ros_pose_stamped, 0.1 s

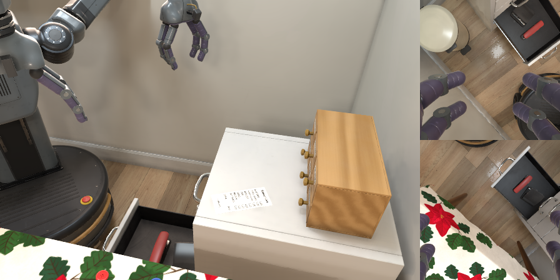R 611 91 668, 0 0 -100, 0 100 0, 151, tips 22 -87 176, 22 87 176, -22 87 176, -22 -87 176. L 378 544 605, 9 1 -100, 9 -100 -1, 73, tips 22 51 178, 22 -41 177, -22 -41 177, -22 41 177. Camera 1248 102 1048, -67 41 -62, 52 85 0
right_pose: {position: {x: 0.6110, y: 0.0906, z: 0.6676}, orientation: {x: 0.001, y: -1.000, z: 0.000, w: 0.001}}
right_gripper: {position: 0.1513}
right_thumb: {thumb_x: 0.0221, thumb_y: -0.0874, thumb_z: 0.1760}
right_index: {index_x: 0.0221, index_y: 0.0872, index_z: 0.1761}
right_middle: {middle_x: -0.0221, middle_y: 0.0872, middle_z: 0.1761}
right_ring: {ring_x: -0.0221, ring_y: -0.0872, ring_z: 0.1761}
left_pose: {position: {x: 0.3781, y: 0.5444, z: 0.6049}, orientation: {x: -0.998, y: -0.043, z: -0.044, w: 0.006}}
left_gripper: {position: 0.0733}
left_thumb: {thumb_x: 0.0221, thumb_y: 0.0511, thumb_z: 0.1779}
left_index: {index_x: 0.0221, index_y: -0.0414, index_z: 0.1774}
left_middle: {middle_x: -0.0221, middle_y: -0.0414, middle_z: 0.1774}
left_ring: {ring_x: -0.0221, ring_y: 0.0414, ring_z: 0.1774}

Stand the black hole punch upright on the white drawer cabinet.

right_pose: {position: {x: 0.6101, y: 0.0914, z: 0.6685}, orientation: {x: 0.001, y: -1.000, z: 0.000, w: 0.000}}
left_pose: {position: {x: 0.3764, y: 0.5456, z: 0.6047}, orientation: {x: -0.998, y: -0.042, z: -0.045, w: 0.005}}
left_gripper: {position: 0.0437}
left_thumb: {thumb_x: 0.0221, thumb_y: 0.0393, thumb_z: 0.1758}
left_index: {index_x: 0.0221, index_y: -0.0244, index_z: 0.1754}
left_middle: {middle_x: -0.0221, middle_y: -0.0244, middle_z: 0.1754}
left_ring: {ring_x: -0.0221, ring_y: 0.0244, ring_z: 0.1754}
